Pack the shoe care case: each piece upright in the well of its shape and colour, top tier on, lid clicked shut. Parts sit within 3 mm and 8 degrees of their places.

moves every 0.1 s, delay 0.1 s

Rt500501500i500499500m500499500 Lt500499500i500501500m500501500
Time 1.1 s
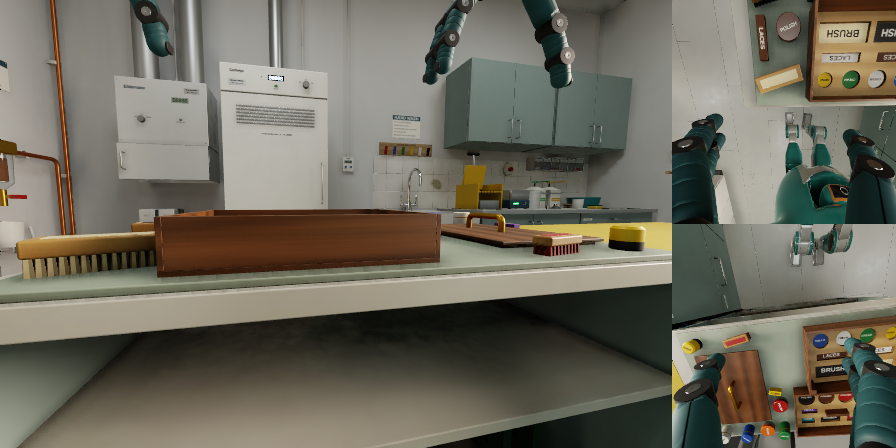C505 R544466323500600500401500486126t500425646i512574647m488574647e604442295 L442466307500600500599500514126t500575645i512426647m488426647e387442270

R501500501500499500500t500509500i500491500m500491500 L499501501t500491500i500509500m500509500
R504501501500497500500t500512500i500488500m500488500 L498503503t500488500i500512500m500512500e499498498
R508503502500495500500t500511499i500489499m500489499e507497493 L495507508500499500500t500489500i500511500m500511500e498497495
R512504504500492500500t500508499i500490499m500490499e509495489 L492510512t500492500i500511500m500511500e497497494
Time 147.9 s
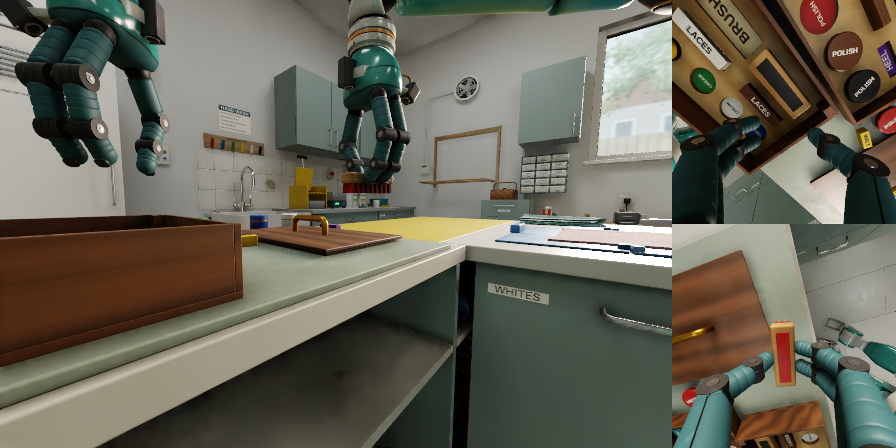C505 R508495336498600503553503415020t500482645i512518646m488518646e577450307 L447494310500600500494500600052t500535646i512466647m488466647e384453274

B501493527
B502491536
B502489544
B502487551
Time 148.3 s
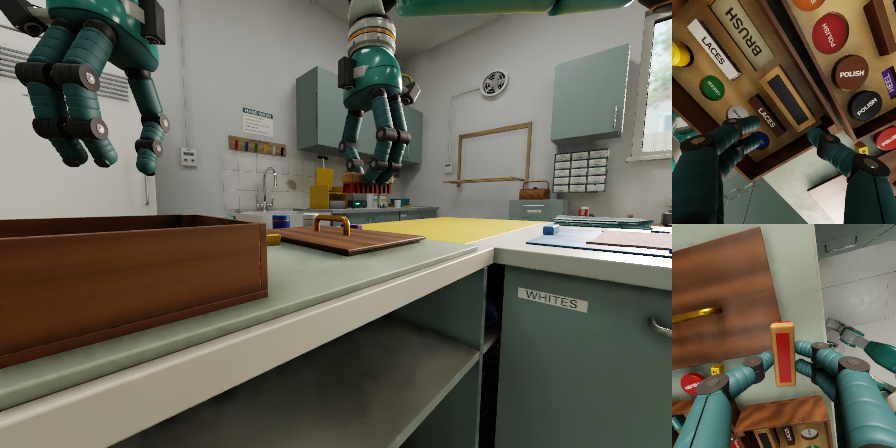C505 R507495336498600503554503416020t500482645i512518646m488518646e577450306 L446494310500600500493500600052t500535646i512466647m488466647e384453275

B503486558
B503484564
B503483569
B504482573
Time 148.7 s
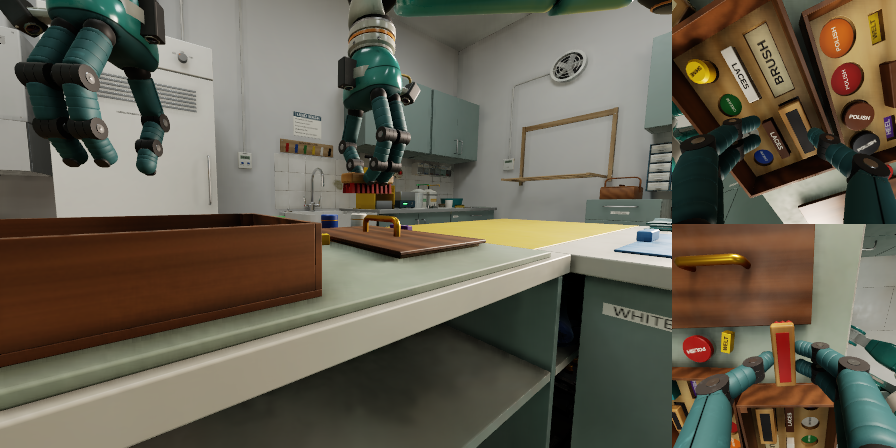C505 R510491337498600502555503417020t500482645i512518646m488518646e582446308 L450490310500600500491500600052t500535646i512466647m488466647e389449275

B504481577
B504480578
B504480579
B504480580
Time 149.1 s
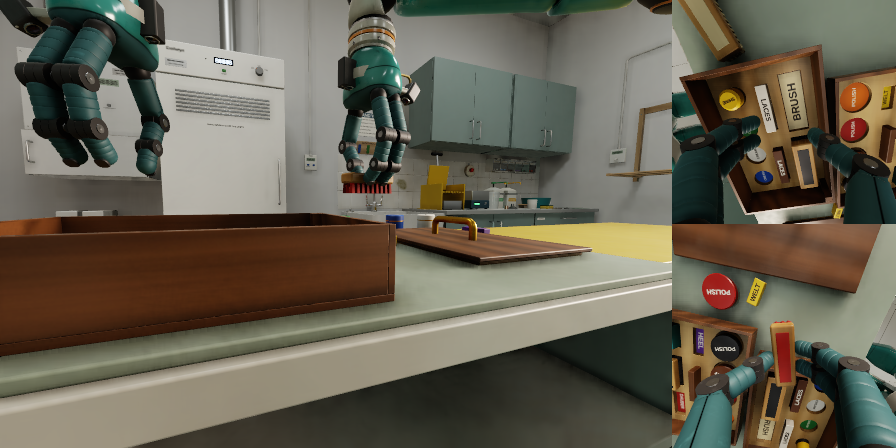C506 R506492336498600502559503419020t500482645i512518646m488518646e577447312 L447491306500600500487500599052t500535646i512466647m488466647e387451266

B504481579
B504481576
B504482573
L500500500 B504483568
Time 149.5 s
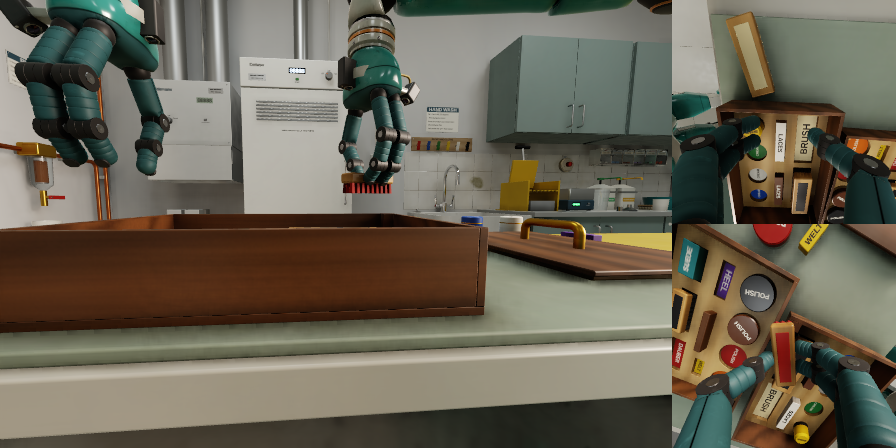C506 R506490339498600502558503419020t500482645i512518646m488518646e577445315 L447489310500600500488500599052t500535646i512466647m488466647e387449270

B504484564
B503486558
B502488551
B502489543
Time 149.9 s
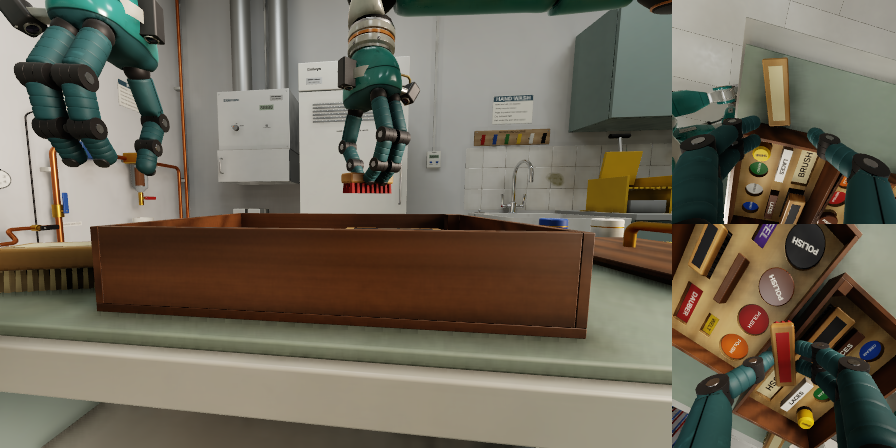C505 R507491338498600502557503418020t500482645i512518646m488518646e577446312 L447489310500600500490500599052t500535646i512466647m488466647e386449271

R500500500 B501491535
B501493526
B501496517
B500498508
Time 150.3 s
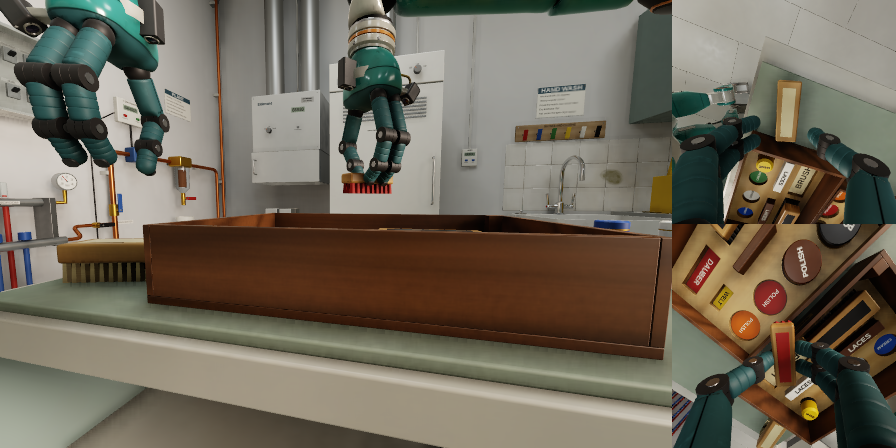C505 R510491338498600503554503416019t500482645i512518646m488518646e579446310 L449489311500600500492500600052t500535646i512466647m488466647e387449274

hold
hold
hold
hold
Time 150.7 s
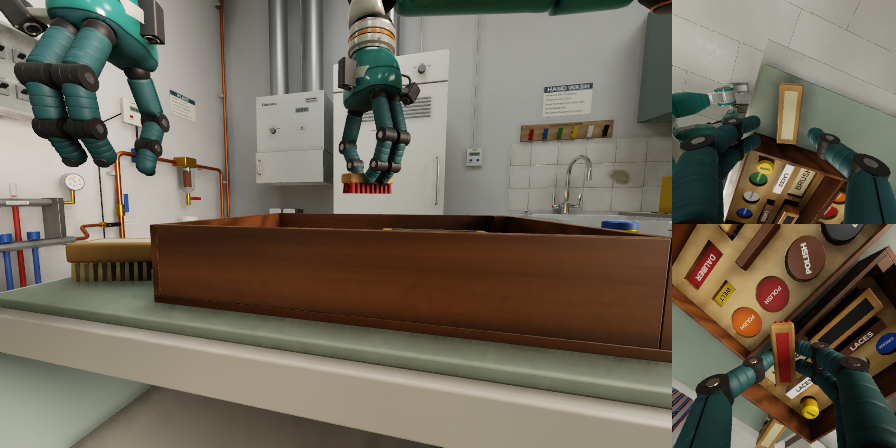C505 R511491338498600503553503415019t500482645i512518646m488518646e580446309 L450489312500600500494500600052t500535646i512466647m488466647e387449275

hold
Rm500492497
hold
hold
hold
